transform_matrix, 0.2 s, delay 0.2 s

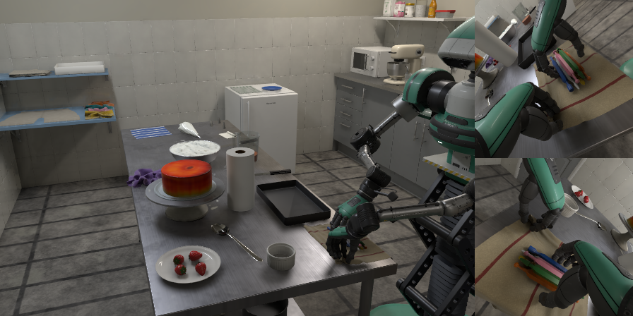R 465 -3 860, 0 0 -100, 100 1 0, 67, tips 15 6 125, 21 88 125, 4 88 125, -12 89 122, -28 90 109. L 546 98 855, 0 0 -100, 1 100 0, 13, tips 15 -33 124, 21 -60 125, 4 -60 125, -13 -61 122, -27 -63 110. Base. Camera 1228 1047 1594, -31 -89 -34, -94 33 -1
right matrix: -0.005 1.000 -0.004 0.465 1.000 0.005 -0.001 -0.003 0.000 -0.004 -1.000 0.860; gripper: 0.067; thumb: 0.015 0.006 0.125; index: 0.021 0.088 0.125; middle: 0.004 0.088 0.125; ring: -0.012 0.089 0.122; little: -0.028 0.090 0.109
left matrix: -1.000 0.005 0.004 0.546 0.005 1.000 -0.005 0.098 -0.004 -0.005 -1.000 0.855; gripper: 0.013; thumb: 0.015 -0.033 0.124; index: 0.021 -0.060 0.125; middle: 0.004 -0.060 0.125; ring: -0.013 -0.061 0.122; little: -0.027 -0.063 0.110
base: 0.000 0.000 0.000

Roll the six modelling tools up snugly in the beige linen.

right matrix: 0.038 0.999 -0.003 0.462 0.999 -0.038 0.000 -0.002 0.000 -0.003 -1.000 0.859; index: 0.020 0.088 0.125; ring: -0.013 0.089 0.122
left matrix: -1.000 0.005 0.001 0.546 0.005 1.000 -0.002 0.099 -0.001 -0.002 -1.000 0.852; gripper: 0.014; thumb: 0.014 -0.031 0.125; index: 0.022 -0.061 0.125; middle: 0.003 -0.060 0.125
